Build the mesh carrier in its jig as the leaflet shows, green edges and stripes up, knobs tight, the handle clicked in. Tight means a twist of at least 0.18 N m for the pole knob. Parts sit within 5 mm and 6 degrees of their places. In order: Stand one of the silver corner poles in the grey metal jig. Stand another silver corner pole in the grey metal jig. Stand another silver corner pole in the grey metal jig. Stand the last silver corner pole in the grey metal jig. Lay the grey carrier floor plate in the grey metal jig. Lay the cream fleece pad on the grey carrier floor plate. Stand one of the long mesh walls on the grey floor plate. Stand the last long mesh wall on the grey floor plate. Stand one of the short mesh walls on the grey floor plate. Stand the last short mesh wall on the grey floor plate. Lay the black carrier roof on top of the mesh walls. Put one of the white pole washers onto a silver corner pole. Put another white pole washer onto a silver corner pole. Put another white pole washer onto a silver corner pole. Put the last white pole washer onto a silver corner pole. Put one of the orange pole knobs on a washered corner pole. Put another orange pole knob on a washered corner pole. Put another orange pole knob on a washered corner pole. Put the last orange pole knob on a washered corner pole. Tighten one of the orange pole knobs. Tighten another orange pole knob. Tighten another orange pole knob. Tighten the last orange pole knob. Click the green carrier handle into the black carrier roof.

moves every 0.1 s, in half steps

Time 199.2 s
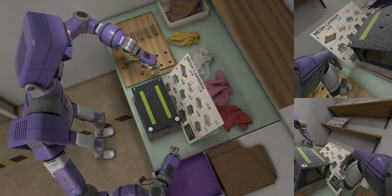C569 R512796290510584554555450567034t515523624i524571625m506571625r490540566e424765240 L487824418500600498402500518017t517475607i517431607m506456574r490460566e398764458

L499582574502506499500
L499578568502508499500
L498566551
L500548530502502499500
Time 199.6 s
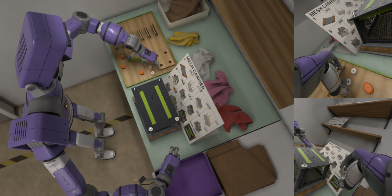C569 R512796290510584554555450567034t515523624i524571625m506571625r490540566e424765240 L487840433500600499403500523017t517475607i517431607m506456574r490460566e397765458

L501526513
hold
L500502500
hold
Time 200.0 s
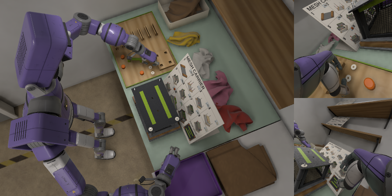C569 R512796290510584554554450567034t515523624i524571625m506571625r490540566e424765240 L487844434500600500403500523017t517475607i517431607m506456574r490460566e398766457

L500504500
L500518500
L500534500500502500500
L502538499
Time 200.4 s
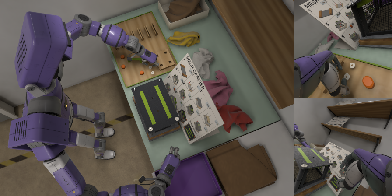C569 R512796290510584554555450567034t515523624i524571625m506571625r490540566e424765240 L487848434500600499403500524017t517475607i517431607m506456574r490460566e398768455

L503534501502500499500t500497499i500502500
L502522499t501495499i501505500
hold
Li500505500
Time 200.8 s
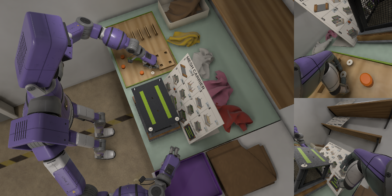C569 R512796290510584554554450567034t515523624i524571625m506571625r490540566e424765240 L488852434500600500403500524011t518471606i518435608m506456574r490460566e399771453

L500500500t500498500i500505500
hold
hold
Lt500500499i500501499m500500499
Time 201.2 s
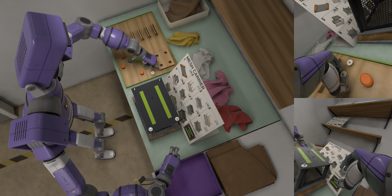C569 R512796290510584554554450567034t515523624i524571625m506571625r490540566e424765240 L488852434500600500403500524008t517470606i518438608m506456574r490460566e399771453

Lt500498498i500503498m500500497r500500497
Lt500498499
Lt501496499i501504499m500500497r500500497
L500492500m500500497r500500497
